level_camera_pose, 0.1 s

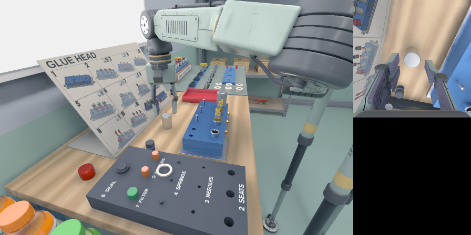R -51 239 503, 1 100 0, 100 -1 -5, 47. Base. Camera 277, -3 48 88, 100 6 0
R487560376501600500600499495047 B500500500

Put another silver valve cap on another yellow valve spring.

R487561376500600500600500495047
